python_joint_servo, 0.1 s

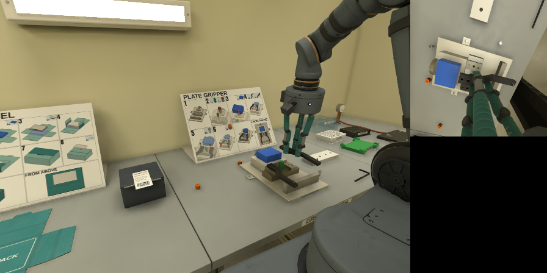R joints 80 -66 10 110 -17 63 -2, 413 -236 958, 11 -3 -99, -47 -88 -2, 26. Torso joints 683. Base. Camera -20 238 1222, 88 -34 -34, -38 -93 -4
arm.servo_j([1.396, -1.158, 0.167, 1.927, -0.304, 1.092, -0.032])
arm.gripper.move(0.026)
torso.move(0.683)
base.move(0.000, 0.000, 0.000)

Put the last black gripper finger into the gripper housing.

arm.servo_j([1.372, -1.080, 0.293, 1.861, -0.321, 1.157, -0.123])
arm.gripper.move(0.016)
